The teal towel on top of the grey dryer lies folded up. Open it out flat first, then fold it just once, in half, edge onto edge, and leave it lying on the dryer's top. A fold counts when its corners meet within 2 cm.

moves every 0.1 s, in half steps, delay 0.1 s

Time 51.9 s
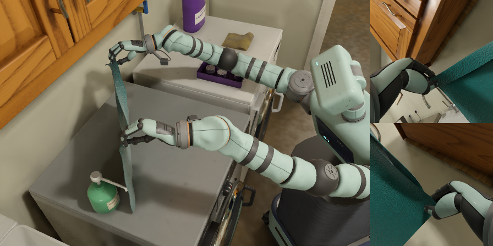C545 R440657481429567479436426481000t514537602i516549605m504548603e540686524 L466640377419559494559581505000t515460602i519449606m504456602e581665368

hold
hold
hold
hold
hold
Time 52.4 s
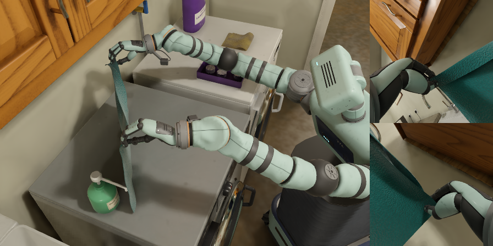C545 R440657481429567479436426481000t514537602i516549605m504548603e540686524 L466640377419559494559581505000t515460602i519449606m504456602e581665368

hold
hold
hold
hold
hold
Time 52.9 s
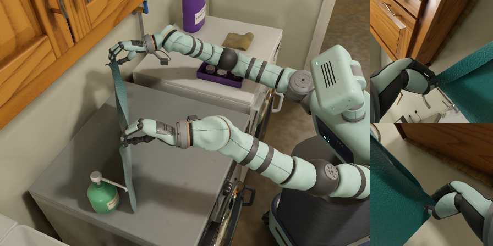C545 R440657481429567479436426481000t514537602i516549605m504548603e540686524 L466640377419559494559581505000t515460602i519449606m504456602e581665368

hold
hold
hold
hold
hold
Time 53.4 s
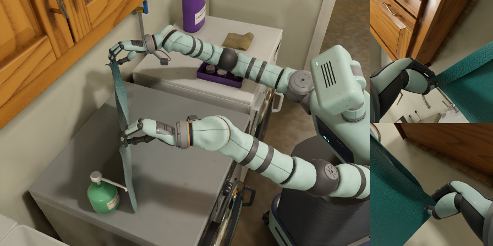C545 R440657481429567479436426481000t514537602i516549605m504548603e540686524 L466640377419559494559581505000t515460602i519449606m504456602e581665368

hold
hold
hold
hold
hold
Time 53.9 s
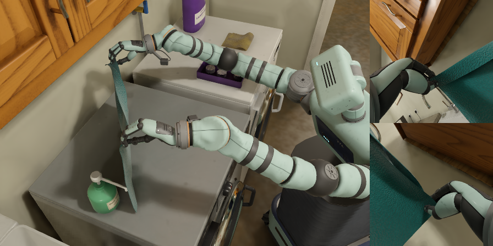C545 R440657481429567479436426481000t514537602i516549605m504548603e540686524 L466640377419559494559581505000t515460602i519449606m504456602e581665368

hold
hold
hold
hold
hold
hold
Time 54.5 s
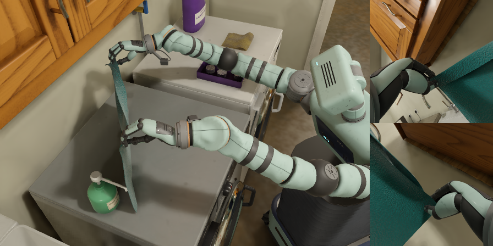C545 R440657481429567479436426481000t514537602i516549605m504548603e540686524 L466640377419559494559581505000t515460602i519449606m504456602e581665368

R511500501 L517508501499500498500
R518506505501500497500 L525516505501500496500
R523510506502498493500 L531518507500498494500
R528512508501496491500 L539514511501498491500e510506464
R535518512503494491500 L544512514501496489500
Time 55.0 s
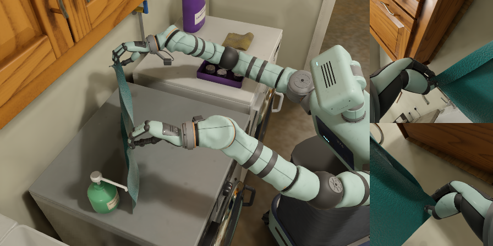C545 R442659482430569479434427480000t514537602i516549605m504548603e541687527 L469643379421561493561579505000t515460602i519449606m504456602e582667361

R540522515503494491500 L549512516500496487500
R543528516505494488500 L551520518502496485500
R543530516504492486500 L550532514503496482500
R545534516504492486500 L546546513502496480500
R545540516505492484500 L544558514502494480500
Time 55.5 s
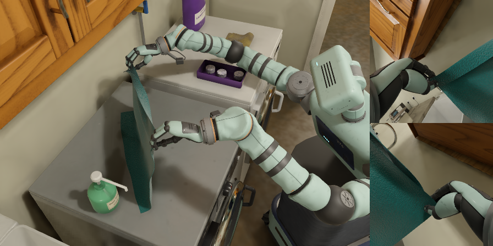C545 R454669486440577478428436473000t514537602i516549605m504548603e548687538 L483651384431572491571570509000t515460602i519449606m504456602e586668352

R545542516507492483500 L546566513504494478500e504516480
R545542516505492484500e537484531 L548566514504496478500
R545540517506492486500 L550562514504496480500
R547540517506494486500 L551560516504496480500
R545542516506494486500 L551562518504496478500
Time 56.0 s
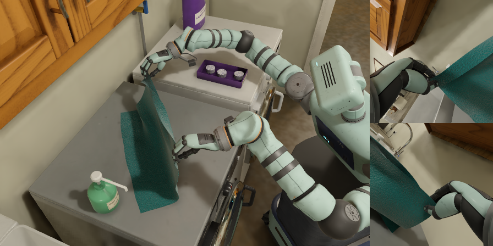C545 R466681491453586479422448464000t514537602i516549605m504548603e560682549 L496670388446584491582555515000t515460602i519449606m504457602e588672345

R543542516506492486500 L551562518504496478500
R543542518506492486500 L553560517504494478500
R545540516508494485500 L553558517504494480500
R545538516509494487500 L551554518504496480500
R542536514507494487500 L549552516504498480500
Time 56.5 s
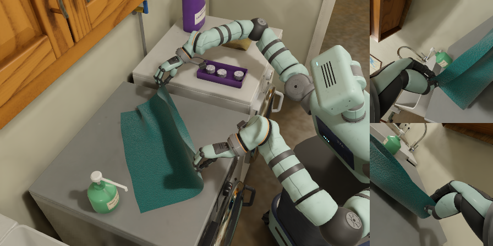C545 R477694495466592482419461457000t514537602i516549605m504548603e572671553 L510688393463593492590538521000t515460602i519449606m504457602e589676342

R540534515505494488500 L549550516504498484500
R538532515503496491500 L548548514503498489500
R538530515504498492500 L548546514501500489500
R540530513506498492500 L548544514501500491500
R540530513506498492500 L546542515501500491500
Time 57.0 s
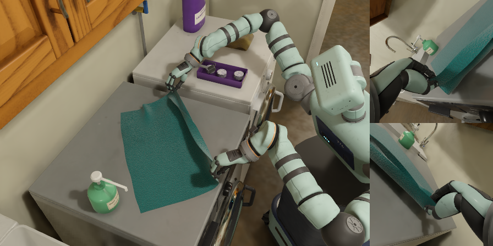C545 R488705500474596485417471452000t514537602i516549605m504548603e582662553 L524703398475597494594526522000t515460602i519449606m504457602e590678339

R537528512503498491500 L545542516503500491500
R535526512503498491500 L545540516503500489500
R531524513506498492500 L542534514501500491500
R521512508 L525520507501500496500
L509504501501500497500
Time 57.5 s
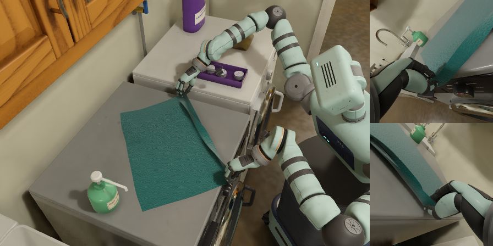C545 R497713503482598489416479450000t514537602i516549605m504548603e588658553 L535715402482598496596518523000t515460602i519449606m504457602e590679339

hold
L504496499
hold
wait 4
R504494501
R504492501500498500500t501513494i501488495m500497499
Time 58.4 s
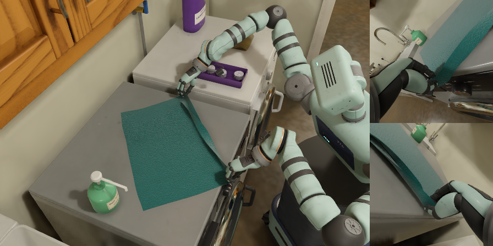C545 R497713503482598489416479449000t514537602i516549605m504548603e588658553 L535715402483599496596517523000t515460602i519449606m504457602e590679338

R504490501t500508497i501491497m500499500
R504490501t499498500i501498499m500502501
R507492502t498488502i500505500m500507501
R507492502t498490502i500503500m500504501
R504490501t498484502i500509501m500508501
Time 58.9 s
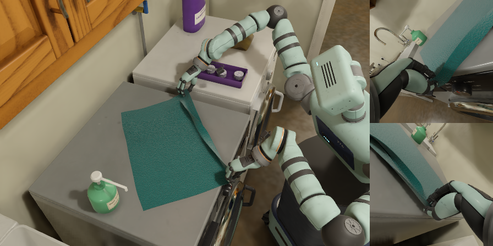C545 R498712504482598489417479449007t513531603i518551605m504551604e589658554 L535715402483599496596517523000t515460602i519449606m504457602e590680338

R504492499t499494501i500503501m500502501
R506492498t500492500i500507500m500507500
R506490500t501500500i500501500m500501500
Rt500495500i500506500m500506500
R504488501t500499500i500501500m500501500
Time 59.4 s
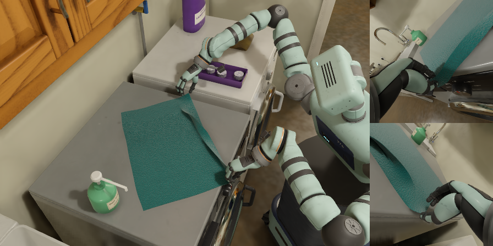C545 R498711504482598489417479449025t513521605i518558605m504558605e590658554 L535715402483599496596517523000t515460602i519449606m504457602e590680338

R506464498503494495500t500493500i500506500m500507500
R507444496507488489500t500499500i500501500m500501500
R506454492509482489500t500494500i500506500m500506500
R505474488510478491500t500499500i500501500m500501500
R506486479508474493500t500493500i500506500m500507500
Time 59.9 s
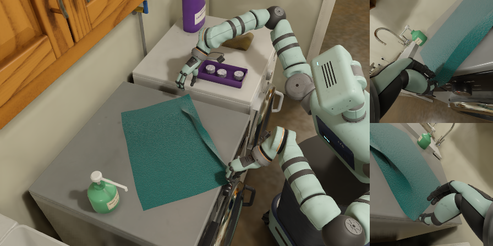C545 R499702503490599493422488439035t512515605i518564606m504564605e588660554 L535715402483598496596517523000t515460602i519449606m504457602e590680338

R508490470510472493500t500499500i500501500m500501500
R509490462510472493500t500494500i500506500m500506500
R509492453510472493500t500499500i500501500m500501500
R511494446510472493500t500493500i500507500m500506500
R511494440510472493500t500498500i500502500m500501500
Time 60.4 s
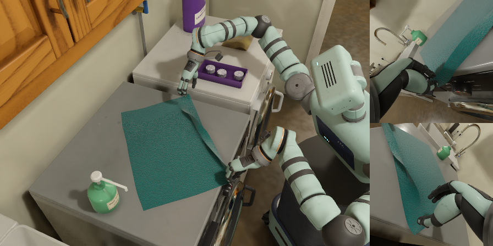C545 R501700493498600501440500420045t512511605i518568606m503569605e575669554 L535715402483598496596517523000t515460602i519449606m504457602e590680338

R510496432510472493500t501494500i500506500m500506500
R512496425510472493500t501497500i500502500m500503500
R514494416510472493500t500495500i500505500m500505500
R514494416510474493500
R509496447505484496500
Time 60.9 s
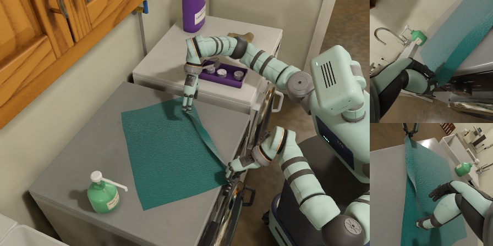C545 R504700473504599512464512407057t513504605i518575606m503575605e552685542 L535715402483599496596517523000t515460602i519449606m504457602e590679338

R505496482
Rm500501500
R503496503500500500500
hold
hold
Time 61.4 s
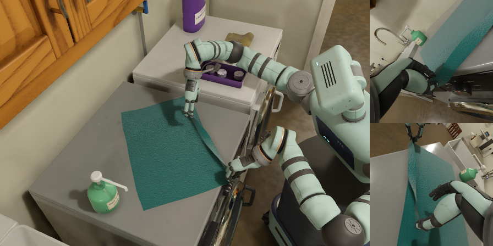C545 R505699469504599513469514406061t512503605i518576606m503576605e547686536 L535715402483598496596517523000t515460602i519449606m504457602e590679338

R504498499
hold
R502508493508504498500
R497532484519510492500
R499548484522510491500
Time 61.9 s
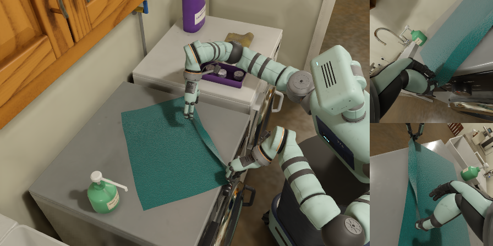C545 R505702468507598518467519408061t512503605i518576606m503576605e547686536 L535715403483598496596517523000t515460602i519449606m504457602e590679338

R504552492515506495500
R511540507508504498500
R519518521
R528502529
R534498536
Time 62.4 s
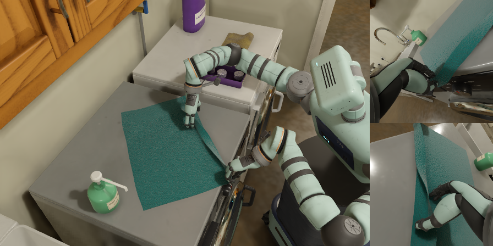C545 R507712470511596527463529412061t512503605i518576606m503576605e546688535 L535715402483599496596517523000t515460602i519449606m504457602e590679339

R533496538
R528496542
R522496544
R515496543
R512496545
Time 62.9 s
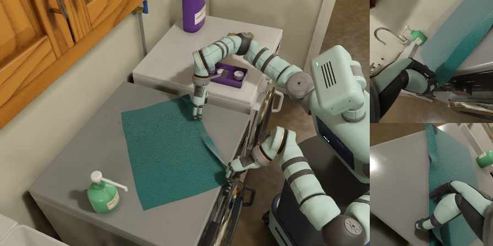C545 R514713481511596527463529412061t512503605i518576606m503576605e557683546 L535715402483599496596517523000t515460602i519449606m504457602e590679338

R508496548
R507496548 L498496501
R505496549 L491496505
R502496547 L487496506
R500496548 L485496507
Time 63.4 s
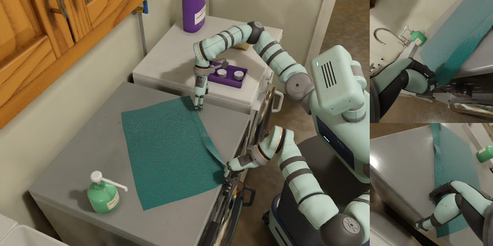C545 R515712495511596527463529412061t512503605i518576606m503576605e569675553 L534715403483599496596517523000t515460602i519449606m504457602e590680339

R500496548 L491498505t500489495i498514495
R502498546 L501496504t499497499i499510497m500498502
R502496547 L509494503t499509502i499502499m500492503
R504496553 L511494503t499513503i500499500m500491503
R505494549501500502500t500499500i500501500 L511494501t499515502i499498499m499490502
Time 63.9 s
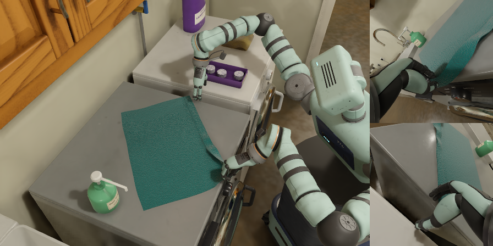C545 R514712508511596527463529412061t512503605i518576606m503576605e578666554 L533715405483599496596517523000t513463603i518449605m504454604e588680341

R503492537497502503500t501505500i500497500m500498500 L509494501t499512501i499496500m499490501
R500484519487504506500t501500500i500499500 L509494501t500506500m499491501
R493470504478506511500t500503500i500497500m500495500 L509494503t500505500i500495499m500489500
R483456493473506513500t500506500i500493500m500491500 L511494503t500504500i500496500m500494500
R474444485469508514500t500510500i500490500m500489500e494516508 L511496503t500506500i500494500
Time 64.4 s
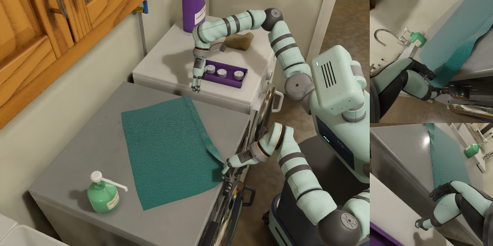C545 R512708514506599514459515410056t513505605i518574606m503573605e585662555 L535714405483598496596517523023t513477604i517443605m503440605e589678341

R478452484476506511500t500509500i500490500m500495500e490520507 L509496501t500505500
R491476490489502505500t500502500i500496500m500495500e489512504 L509494501t500506500i500495500m500497500
Rt500503500i500497500e492506500 L512484498499504503500t500505500
Rt500502499i500497499 L515466495498512507500t500506500i500495500m500495500
Rt500510498i500492498m500496499 L521454485499520509500
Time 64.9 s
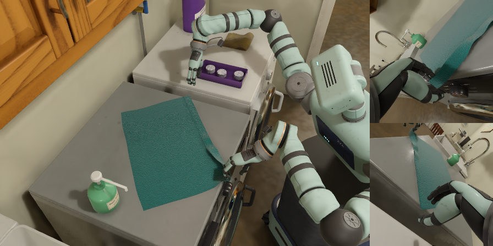C545 R508701512501600500456500410038t513513605i518564606m503564605e585664556 L537712406482598496596519520036t512485604i517436605m503436605e589677341

Rt500501500i500498500m500499500 L522444470499526511500t500505500i500496500m500496500
Ri500502500m500501500 L520454469499522511500t500503500
Ri500504501 L512476484500512506500
L503494497
hold
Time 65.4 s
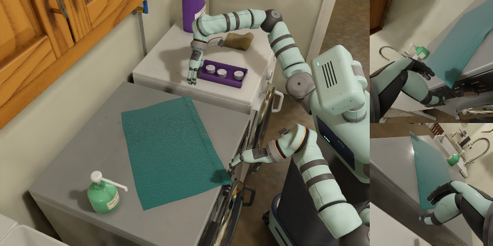C545 R508701511500600500456500410035t513515605i518563605m503563605e585664556 L541702401473596499596527504045t512490604i517432605m503432605e597677331

hold
hold
L504496499
R501496497 L504496499
L504496499
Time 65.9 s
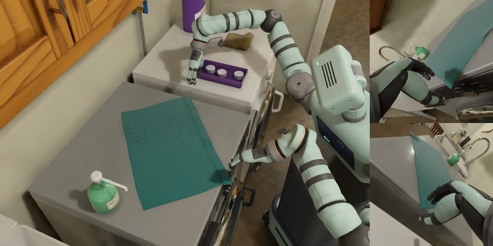C545 R508701511500600500456500410036t513515605i518563605m503563605e585664556 L540702401474596499596526504045t512490604i517432605m503432605e597677331

R501496497
R503496497
hold
R503496495501504502500t500501500i500499500m500499500 L499496504499498498500t500499500
R494498475501516502500 L480498525500494494500t501494500i500503500m501502500
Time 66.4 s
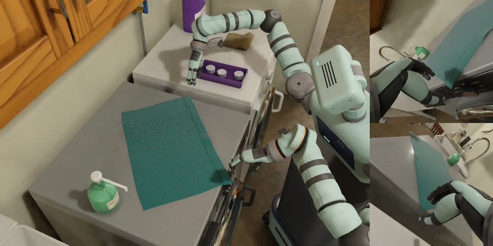C545 R508701511500600500455500411036t513515605i518563605m503563605e585664556 L540702401474597499596526504045t512490604i517432605m503432605e597677331

R485500452500528500500t500502500i500498500m500498500 L460500546503490491500t500497500i500502500
R483502446499532498500t500506499i500497500 L453502552503488489500t500496500i500502500
R484504448500534500500t500503500m500497500 L455504551503488489500t501491499i500506500m500504500
R487506452500534500500t500505499i500497499m500498499 L460504546503486491500t500498500i500504500m500504500
R490506455500534500500t500501500i500498500m500498500 L465504542503486491500t500495500i500504500m500502500
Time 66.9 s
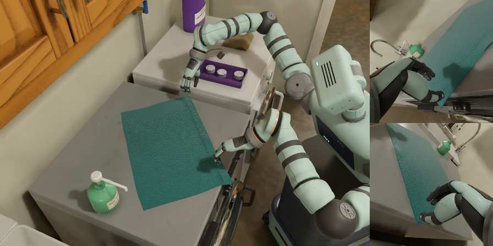C545 R503702499501600501432501426028t513519605i518560605m503561605e581665555 L529703413485599499598516515034t513483604i517436605m504435605e587674346

R492508461500534500500t500503500i500497500 L469508537503488489500t499501500m500502500
R492510467500534500500t500507498i500495499m500498499 L472508532501488489500t500499500i500502500
R494512473501534502500t500501500i500499500m500499500 L479510525501488491500t500492498i500506499m500504499
R495514478501534502500t500506498i500496499m500497499 L483512520503488491500t500496500i500504500m500504500
R500514485500534500500t500497501i500501501m500499501 L489512512503488491500m500505500
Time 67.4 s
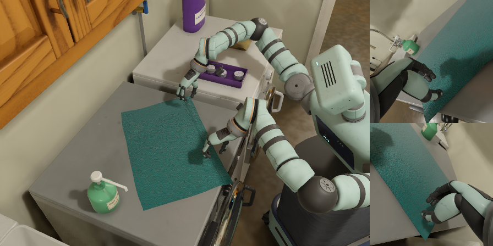C545 R500706490502600501412502452020t513524604i518556605m504559605e572671553 L521706422496600499596504527026t513478604i517442605m504439605e580673361

R501514491500530500500t500502500i500499500 L496514508503488491500t500503501i500499500m500502500
R503520495500518500500t501508499i499495499m500498500 L501518502t500496499i500503499
R502526499t500498501i500501500m500499500 L502524499499498498500t500500501i500501500m500502500
R504530499 L502530499t500495499i500504500
R504530499 L504532499t501489497i500507498m500504499
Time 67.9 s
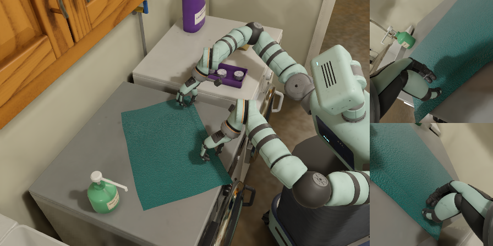C545 R500713488502600501405502468015t513527604i517554605m504556605e568675553 L520713424502600500594498534020t513476604i517444605m504442605e578674366

R502518499 L504518499t500502500i500499500m499500500
hold
R503502501 L502500499t499508502m500499501
Rt500498500 Lt499507502
Lt499507502
Rt500495500i500502500m500503500 Lt500510502i500497501m500497501
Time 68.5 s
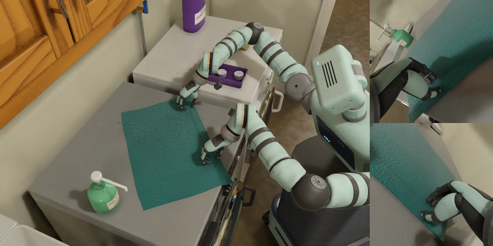C545 R500716488502600501405502468020t513524604i518557605m504557605e568675553 L520716424502600500594498534018t513475604i517444605m504444605e578677366

R504502501499500503500t500494500 L504502501501500502500t500511501m500496500
R507502502t500493500i500503500 L507502502t500512501m500495500
R509502501499500503500t500490501i500504500m500503500 L509504501499500503500t500515501i500496500m500493500
R509504501499500503500t500489501i500504500m500503500 L509504501t500512501i501497500m500498500
R509504503499500503500t500485501i500506500m500506500 L509504501499500503500t500516500i501492500m500497500
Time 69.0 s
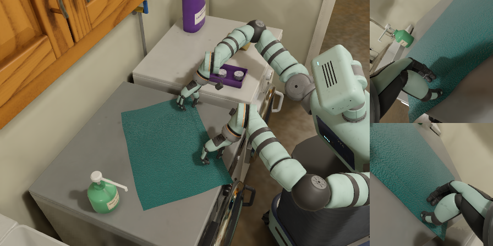C545 R501716488500600500405500468025t513522603i518560605m504560605e570673553 L520716424500600500594500534028t513480604i517441606m504438605e578677365

R509504501i500503500m500503500 L509506501499500504500i500497500m500499500
R509504501501500502500t500481501i500504500m500505500 L509506501t500518500i500495500m500496500
R509506503499500504500t500483501i500502500m500502500 L511506503499502503500i500499500m500498500
R509506503t500479500i500505500m500505500 L511506503t500519499i500495500m500495500
R509508503i500503500m500502500 L509508501i500498500m500497500
